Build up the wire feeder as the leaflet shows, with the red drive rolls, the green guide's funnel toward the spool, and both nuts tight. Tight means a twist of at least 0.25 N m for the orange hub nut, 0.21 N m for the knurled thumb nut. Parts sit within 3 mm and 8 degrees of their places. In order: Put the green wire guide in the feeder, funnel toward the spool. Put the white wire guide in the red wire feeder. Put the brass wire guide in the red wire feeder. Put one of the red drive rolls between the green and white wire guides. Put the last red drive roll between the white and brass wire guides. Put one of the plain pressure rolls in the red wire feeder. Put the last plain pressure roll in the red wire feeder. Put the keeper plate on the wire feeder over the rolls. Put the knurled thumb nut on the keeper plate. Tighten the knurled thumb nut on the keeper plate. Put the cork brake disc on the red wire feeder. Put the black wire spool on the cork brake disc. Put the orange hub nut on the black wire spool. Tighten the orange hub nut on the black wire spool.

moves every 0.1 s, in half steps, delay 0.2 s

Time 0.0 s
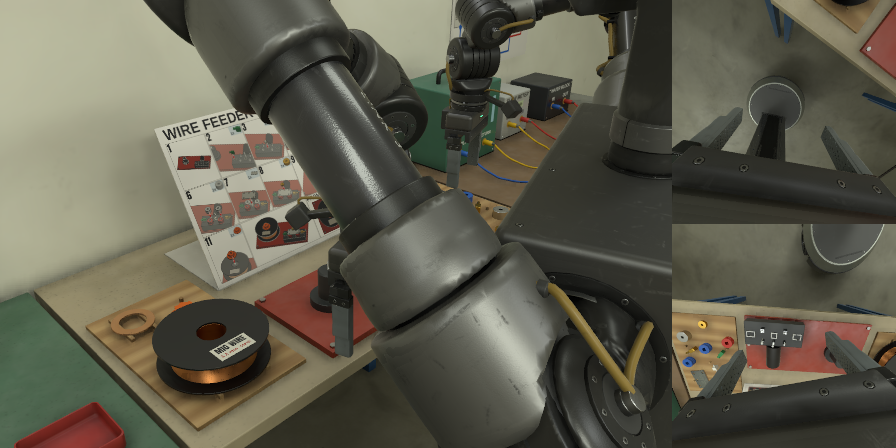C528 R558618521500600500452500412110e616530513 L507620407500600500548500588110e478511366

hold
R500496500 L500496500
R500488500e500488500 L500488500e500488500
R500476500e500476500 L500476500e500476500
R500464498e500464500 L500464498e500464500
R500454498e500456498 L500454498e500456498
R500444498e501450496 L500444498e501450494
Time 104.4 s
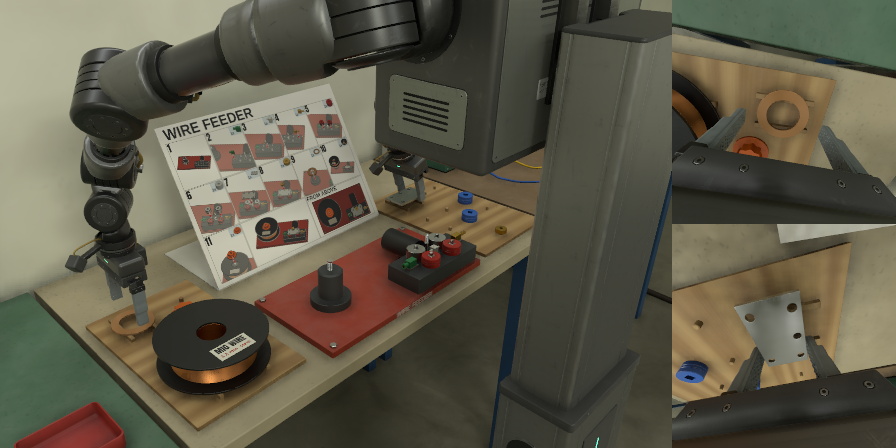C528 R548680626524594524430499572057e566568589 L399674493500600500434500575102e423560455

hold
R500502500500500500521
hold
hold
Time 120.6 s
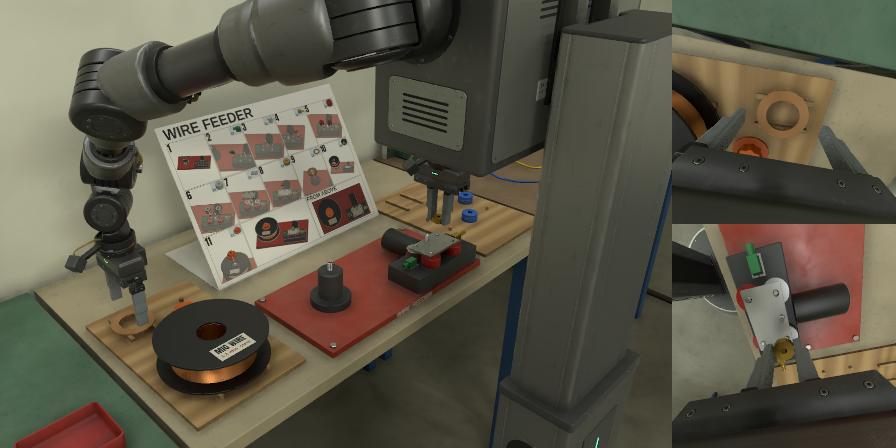C528 R550656546500600500430500571026e574561595 L399674493500600500434500575102e423560455

R493514493
R498512498
hold
hold
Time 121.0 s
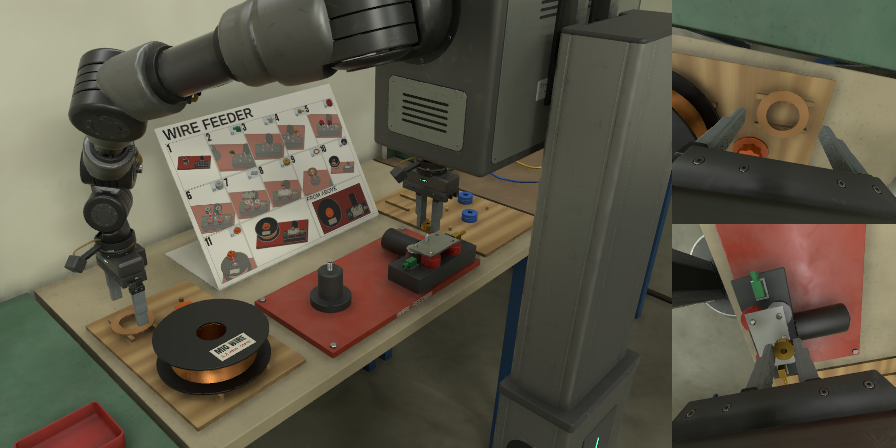C528 R546659543500600500430500571026e571563593 L399674493500600500434500575102e423560455

hold
hold
hold
hold
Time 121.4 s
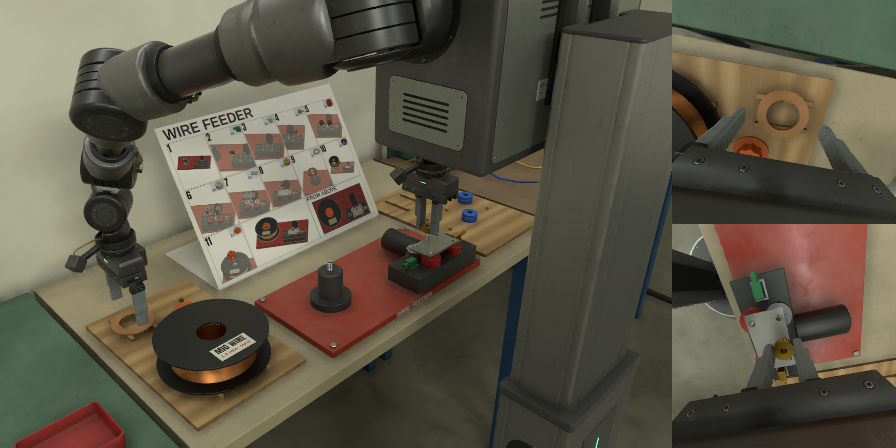C528 R546659543500600500430500571026e571564593 L399674493500600500434500575102e423560455

R502504502500488500500
R502508502500474500500
R499508504500458500500
R497506505500448500500
R498504500500442500500
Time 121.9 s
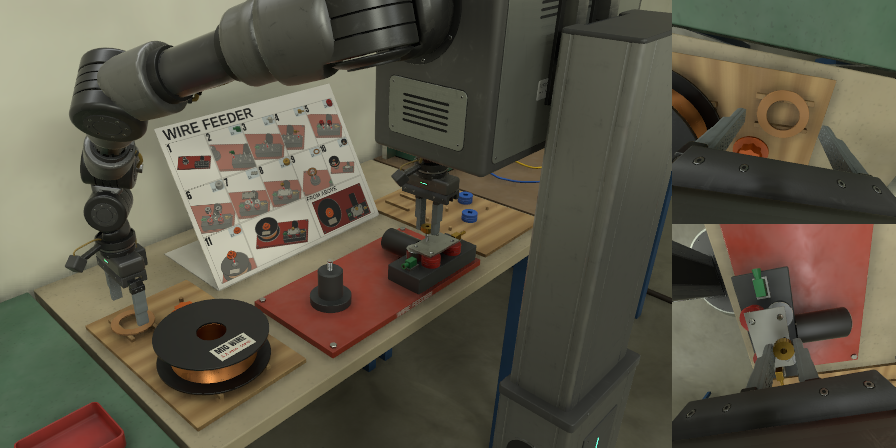C528 R546660543500600500419500558026e571564593 L399674493500600500434500575102e423560455

R499504496500440500500
R503504494500440500500
R505504495500440500500
R506506499500440500500e494492501
